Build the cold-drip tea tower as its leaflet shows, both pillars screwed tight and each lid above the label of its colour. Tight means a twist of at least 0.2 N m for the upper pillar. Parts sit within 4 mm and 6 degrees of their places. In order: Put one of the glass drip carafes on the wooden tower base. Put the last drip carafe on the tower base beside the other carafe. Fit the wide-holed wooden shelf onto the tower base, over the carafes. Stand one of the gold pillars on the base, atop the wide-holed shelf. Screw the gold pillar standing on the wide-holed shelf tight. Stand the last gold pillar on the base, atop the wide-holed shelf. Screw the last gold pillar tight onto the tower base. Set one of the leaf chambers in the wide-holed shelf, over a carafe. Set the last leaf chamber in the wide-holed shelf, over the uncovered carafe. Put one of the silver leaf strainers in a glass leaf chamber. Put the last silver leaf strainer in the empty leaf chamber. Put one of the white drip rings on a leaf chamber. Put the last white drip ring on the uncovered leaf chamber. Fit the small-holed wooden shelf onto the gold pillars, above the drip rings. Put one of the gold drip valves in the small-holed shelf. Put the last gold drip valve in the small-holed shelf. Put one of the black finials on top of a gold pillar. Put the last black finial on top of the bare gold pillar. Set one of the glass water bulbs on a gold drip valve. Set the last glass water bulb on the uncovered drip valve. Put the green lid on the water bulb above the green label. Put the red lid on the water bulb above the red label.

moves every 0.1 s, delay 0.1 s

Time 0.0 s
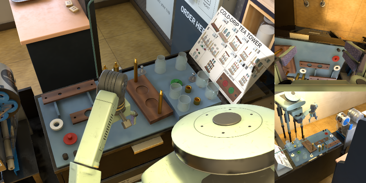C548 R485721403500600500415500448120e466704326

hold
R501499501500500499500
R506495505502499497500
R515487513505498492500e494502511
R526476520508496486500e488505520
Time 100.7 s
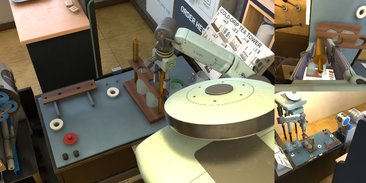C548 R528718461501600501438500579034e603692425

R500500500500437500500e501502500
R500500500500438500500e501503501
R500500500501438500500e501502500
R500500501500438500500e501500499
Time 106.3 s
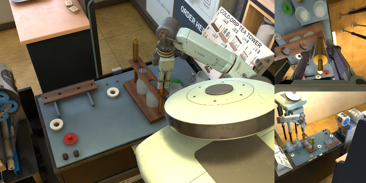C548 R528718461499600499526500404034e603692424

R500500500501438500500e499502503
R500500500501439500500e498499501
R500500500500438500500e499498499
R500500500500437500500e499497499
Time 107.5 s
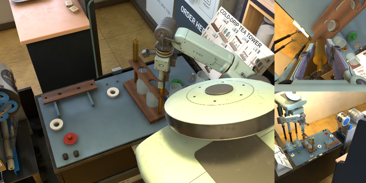C548 R528718461501600500521500598034e602692425

R500500500500439500500e501500499
R500500500500438500500e501501499
R500500500501439500500e501502500
R500500500501439500500e501502500
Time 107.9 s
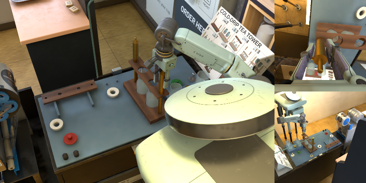C548 R528718461501600501437500577034e603692425

R500500500500439499500e501501500
R500500500500438499500e501500499
R500500500500438500500e501500498
R500500500500438500500e501499498
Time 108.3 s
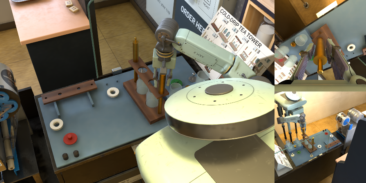C548 R528718461500600501400500500034e603693425

R500500500500439500500e500508506
R500500500501440500500
R500500501501458500500e497521517
R500500500500481500500
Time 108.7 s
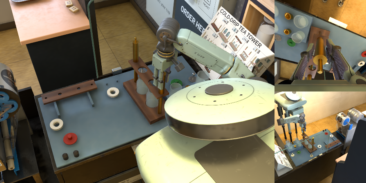C548 R528718461498600501434500425034e603697428

R500500500
hold
hold
hold
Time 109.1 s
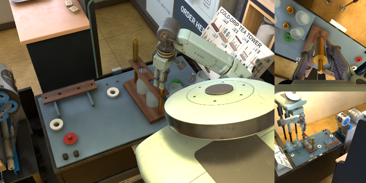C548 R528718461498600501440500420034e603699430

R500500499500500500479
hold
R500500500
hold
hold
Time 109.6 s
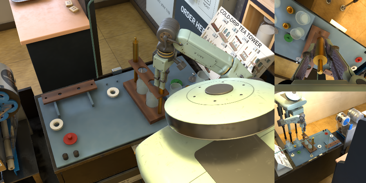C548 R528718461498600501440500420025e603699430

hold
hold
hold
R500499500500509500500
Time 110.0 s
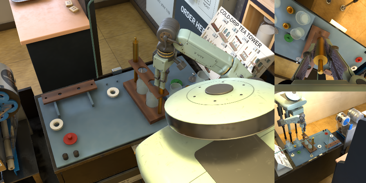C548 R528718461498600501440500420024e603699430

R500499500500532500500e503480484
R500500500500553500500e503474479
R500500500500561500500e501483487
R500500500500562500500e499495498
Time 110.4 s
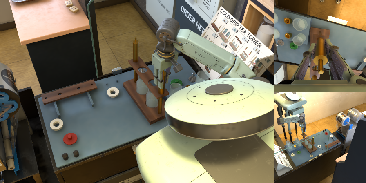C548 R528718461499600501413500450024e604693425

R500500500499561500500e498500502
R500500500499562500500e498500502
R500500500500561500500e498499501
R500500500500563500500e499499501
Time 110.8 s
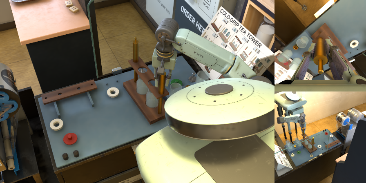C548 R528718461500600501406500535024e603692424

R500500500500562500500e499500502
R500500500500562500500e499500501
R500500500500562500500e499500501
R500500500500562500500e500500501
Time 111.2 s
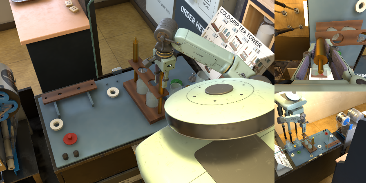C548 R528718461501600501468500595024e603692425

R500500500500561501500e500501501
R500500500500561501500e500501500
R500500500500561500500e500501500
R500500500500562500500e501501500
